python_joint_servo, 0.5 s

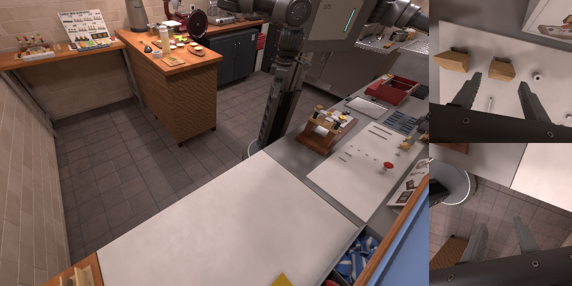R joints 112 54 -111 124 -80 9 96, 432 -350 1182, 0 0 -100, 89 -45 0, 42. L joints 80 40 -115 73 -57 1 -26, 552 402 942, 0 0 -100, 50 -87 0, 60. Torso joints 934. Base. Camera 1112 -696 1580, -70 8 -71, 10 99 0
right.servo_j([1.959, 0.934, -1.945, 2.170, -1.392, 0.154, 1.670])
right.gripper.move(0.042)
left.servo_j([1.391, 0.704, -2.005, 1.266, -1.003, 0.025, -0.450])
left.gripper.move(0.060)
torso.move(0.934)
base.move(0.000, 0.000, 0.000)

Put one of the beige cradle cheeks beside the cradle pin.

left.servo_j([1.311, 0.652, -2.014, 1.143, -0.942, 0.050, -0.497])
